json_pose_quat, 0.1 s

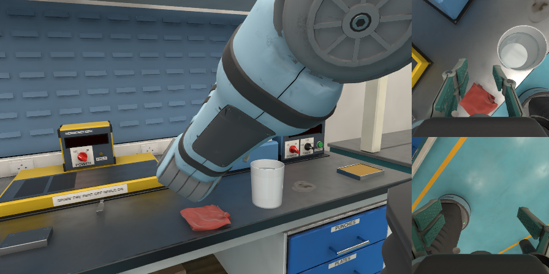R 521 -387 161, 0 0 -100, 0 -100 0, 120. L 480 416 151, 48 15 -87, -9 -97 -22, 44. Camera -171 233 339, 90 37 -21, 37 -93 -4
{"right": {"position": [0.521, -0.387, 0.161], "rotation": [0.000, -1.000, 0.000, 0.000], "gripper": 0.120}, "left": {"position": [0.480, 0.416, 0.151], "rotation": [0.096, -0.963, 0.072, -0.240], "gripper": 0.044}}

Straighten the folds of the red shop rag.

{"right": {"position": [0.521, -0.388, 0.161]}, "left": {"position": [0.475, 0.438, 0.139], "rotation": [0.090, -0.967, 0.134, -0.197]}}
